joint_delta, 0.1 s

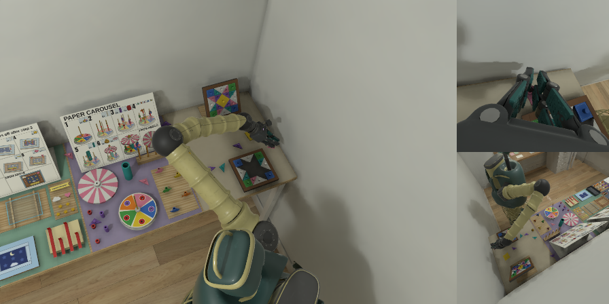R joints 118 3 -72 120 12 -34 85, 232 -762 883, -68 -33 -65, -44 90 0, 10. Torso joints 480. Base. Camera 63 311 2452, 18 -49 -85, -87 -49 10

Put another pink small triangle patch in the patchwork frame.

R479502479476523355574490 T499 B500500500
